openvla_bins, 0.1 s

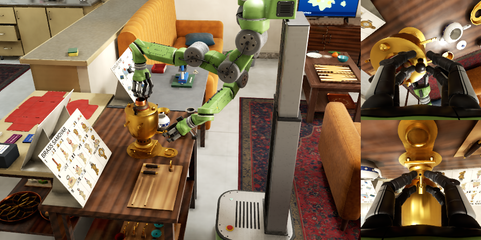R -65 79 1903, -75 43 51, -30 47 -83, 13, tips 19 -14 147, 18 14 147, -18 16 147, -18 -15 147. L -192 -128 1919, 4 88 47, 61 -40 69, 19, tips 18 18 146, 18 -17 147, -18 -18 146, -18 19 146. Base. Camera 1111, -2 -87 -49

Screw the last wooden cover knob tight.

128 128 128 128 128 128 26 128 128 128 128 128 128 128 128 128 128 128 128 128 128 128 129 130 130 28 128 128 128 128 128 128 128 130 128 128 128 128 128 128 128
